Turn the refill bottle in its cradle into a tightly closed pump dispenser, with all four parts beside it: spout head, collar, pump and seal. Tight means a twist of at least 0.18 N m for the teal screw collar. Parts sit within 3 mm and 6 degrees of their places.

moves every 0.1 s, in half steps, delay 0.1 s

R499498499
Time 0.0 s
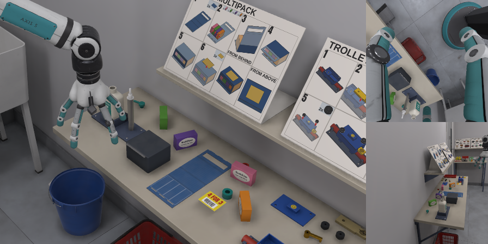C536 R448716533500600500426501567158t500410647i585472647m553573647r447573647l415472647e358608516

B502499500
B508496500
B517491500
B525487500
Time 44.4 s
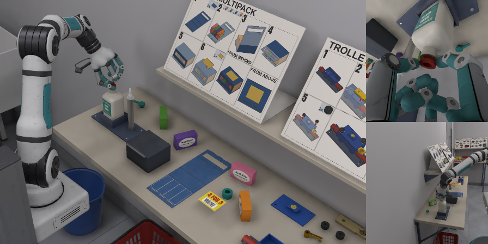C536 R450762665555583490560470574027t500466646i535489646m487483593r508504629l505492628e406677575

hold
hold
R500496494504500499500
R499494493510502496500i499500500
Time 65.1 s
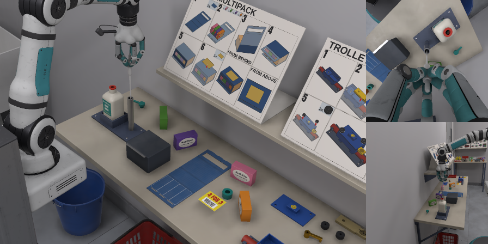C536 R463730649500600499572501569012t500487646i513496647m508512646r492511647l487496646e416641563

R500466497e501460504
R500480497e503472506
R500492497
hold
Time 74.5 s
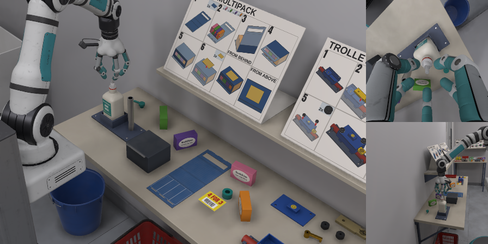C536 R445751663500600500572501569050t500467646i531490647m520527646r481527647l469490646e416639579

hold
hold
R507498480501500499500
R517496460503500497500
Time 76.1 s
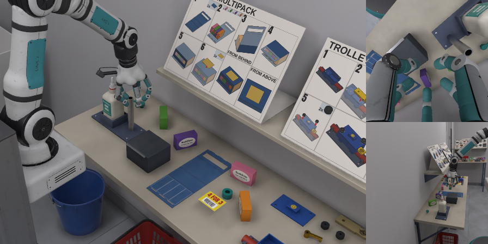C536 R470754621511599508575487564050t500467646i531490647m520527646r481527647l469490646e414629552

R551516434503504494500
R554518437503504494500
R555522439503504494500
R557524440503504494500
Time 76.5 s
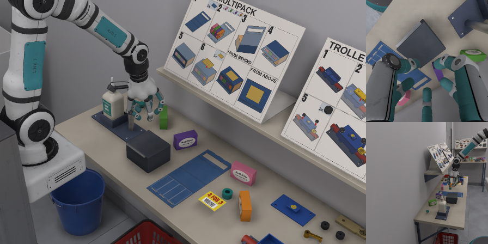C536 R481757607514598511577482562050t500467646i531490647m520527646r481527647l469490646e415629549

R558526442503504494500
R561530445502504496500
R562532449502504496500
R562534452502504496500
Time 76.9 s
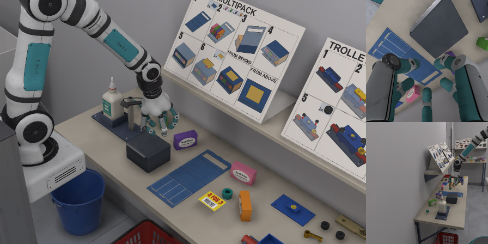C536 R494764594518598512578479559050t500467646i531490647m520527646r481527647l469490646e422631549

R563534451502502496500
R566536451502502496500
R565536452502504496500
R563536453503504494500
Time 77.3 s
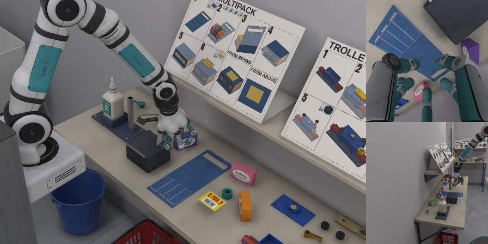C536 R508772584520597514578476557050t500467646i531490647m520527646r481527647l469490646e434634550

R562534452504504496500
R560534453503504497500
R560536459
R561538463500502497500
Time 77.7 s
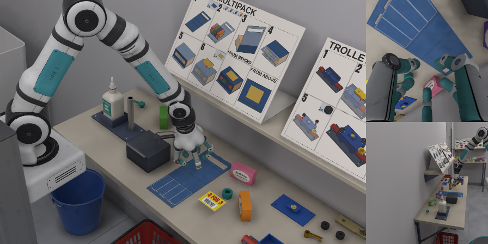C536 R523780574522596516580473554050t500467646i531490647m520527646r481527647l469490646e446640548

R562540470500504497500
R562544473499504499500
R565544476499504499500
R563540480500504500500
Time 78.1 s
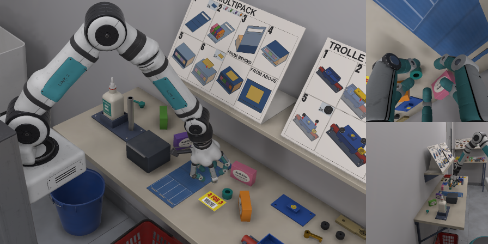C536 R537789567523596515580472553050t500467646i531490647m520527646r481527647l469490646e459649547

R550532484
R536524486499502499500
R519510494
hold
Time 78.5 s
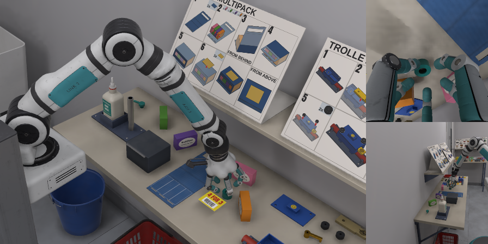C536 R548797563523596514582473551050t500467646i531490647m520527646r481527647l469490646e469658546

hold
R497498500500500500500
hold
hold
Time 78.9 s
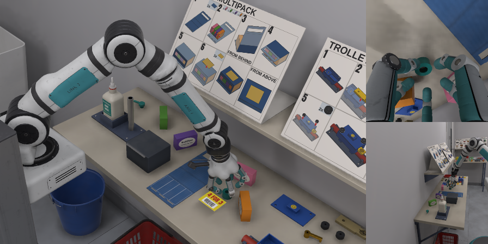C536 R549797563523596514582473551050t500467646i531490647m520527646r481527647l469490646e469659546

R499502499499500501500
R499504499
R497508497497502503500
R499512496496502504500
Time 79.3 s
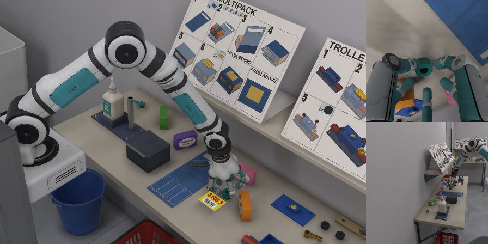C536 R549798563522597513582474551050t500467646i531490647m520527646r481527647l469490646e470660546

R500512497497500506500
R500512497497500506500
R500510497497500506500
R499510499497500506500
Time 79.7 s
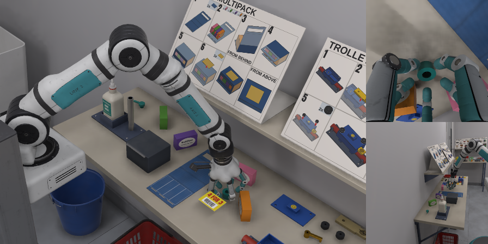C536 R549802562518598510583479551050t500467646i531490647m520527646r481527647l469490646e472662547

R500508500497500506500
R499508501495500507500
R499506501497500506500
R499504501497500503500
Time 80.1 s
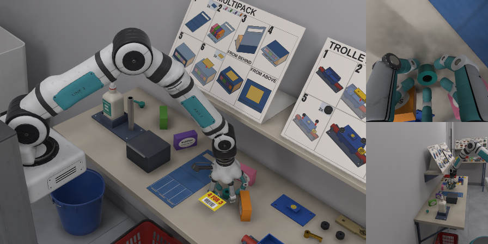C536 R550804563513599507584485552050t500467646i531490647m520527646r481527647l469490646e474665548

R500500500499500501500
hold
hold
hold
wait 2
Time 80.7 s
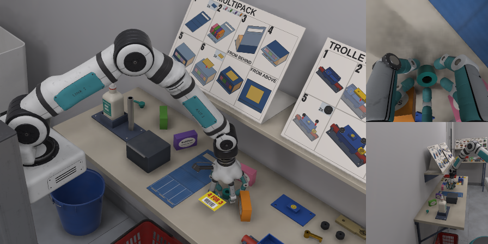C536 R550804563512599507584486552050t500467646i531490647m520527646r481527647l469490646e475666548

R494498500
hold
R496498501
hold
hold
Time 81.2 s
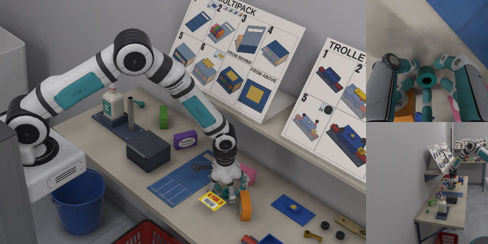C536 R549804563512599507584486552050t500467646i531490647m520527646r481527647l469490646e474666548

Rt500501500i498501500m499499500r501498500l501500500
Rt500504500i495502500m497496500r503496500l504501500
Rt500508500i492503500m495493500r505493500l508502500
Rt500510500i495501500m494492500l510503500
Rt500504500i495501500m497496500r503495500l504502500
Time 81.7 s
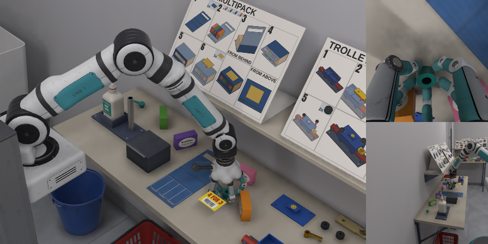C536 R549804563512599507584486552038t500473646i526492647m516522647r484522647l474491647e474666548

Rt500504500i495501500m497496500r503496500l504502500
Rt500503498i494502497m497496497r503495497l505502497
Rt500507496i490504494m493491494r506491494l510503494
Rt500510495i486505492m491488492r509488492l514504492
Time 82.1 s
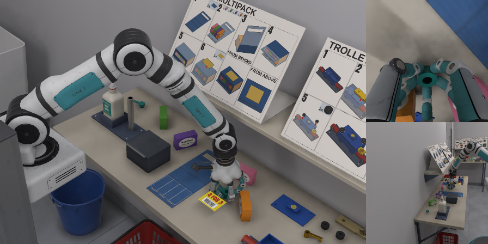C536 R549804563512599507584486552031t500477646i522493646m514519646r486519647l478493646e474666548

Rt500506497i492503496m494493496r506492496l509503496
Rm495493496r505493496
hold
hold
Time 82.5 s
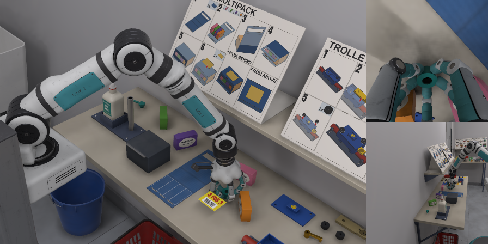C536 R549804563512599507584486552030t500477646i521493646m514518646r486519646l478493646e474666548

hold
R499494499501500499500
R496490498502500496500
R496484498505500493500
R494478500506500492500
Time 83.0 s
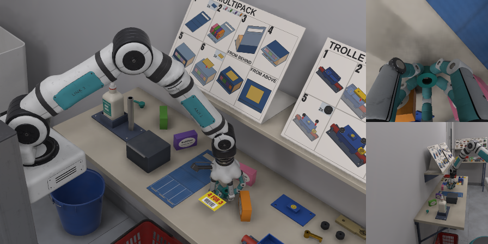C536 R549803563514599508584484552030t500477646i521493646m514518646r486519646l478493646e474665548

R492476500505500490500
R490474501506500489500
R483470502505496490500
R474466504503492492500
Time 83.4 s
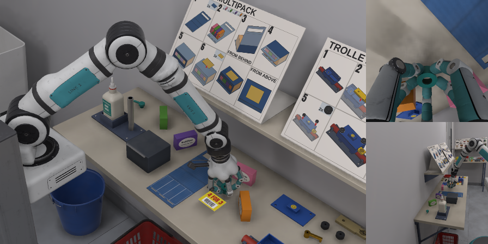C536 R548798563521597512582476551030t500477646i521493646m514518646r486519646l478493646e470660547

R463464510500486494500
R456460511497480494500
R451458512496478496500
R448458512496478496500
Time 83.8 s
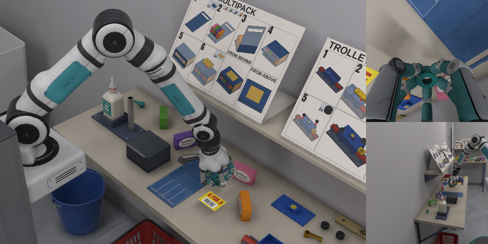C536 R540790565525596514574472561030t500477646i521493646m514518646r486519646l478493646e462652546

R448460515496476496500i492502497l509502496
R448462517496476498500
R448464520493472498500
R449464525492466497500
